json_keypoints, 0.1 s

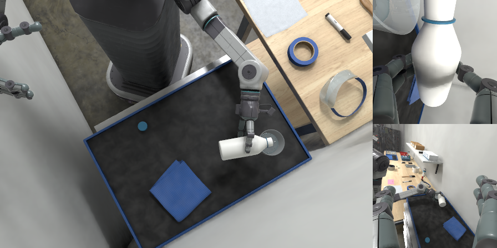R 422 32 544, -30 95 -10, 91 31 28, 126, tips 0 -75 146, 12 74 147, -12 74 147. L 425 546 113, 95 20 -26, 25 5 97, 55, tips 0 37 145, 12 -34 146, -12 -36 146. Camera 537 373 1112, -13 -3 -99, -27 96 0
{"right": {"points": [457.8, -81.7, 556.1, 356.0, 9.4, 523.5, 488.7, 55.1, 564.4], "thumb": [0.0, -74.9, 145.6], "index": [11.5, 73.6, 146.7], "middle": [-11.5, 73.6, 146.7]}, "left": {"points": [312.0, 522.3, 143.6, 434.9, 548.1, 149.1, 416.1, 544.2, 76.6], "thumb": [0.0, 36.8, 144.8], "index": [11.5, -34.5, 146.4], "middle": [-11.5, -36.1, 146.3]}}

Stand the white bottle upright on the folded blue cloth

{"right": {"points": [457.8, -81.7, 556.2, 356.0, 9.4, 523.4, 488.6, 55.1, 564.6]}, "left": {"points": [309.5, 520.8, 139.1, 431.4, 542.1, 137.0, 414.5, 547.5, 79.4], "thumb": [0.0, 9.6, 137.9], "index": [11.5, -11.4, 141.3], "middle": [-11.5, -13.2, 141.3]}}
